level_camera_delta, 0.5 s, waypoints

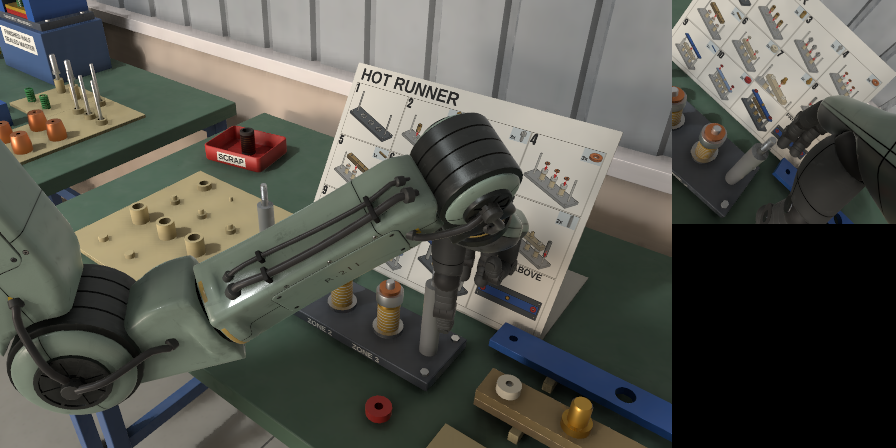R 141 460 538, -1 100 1, 49 0 87, 74, tips 19 9 148, 31 102 150, 8 103 150, -13 48 79. Base. Camera 597, 0 56 83, 100 1 0

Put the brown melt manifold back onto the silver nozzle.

R597535410499514499501t500500500i500500500m500500500r500500500 B500500500
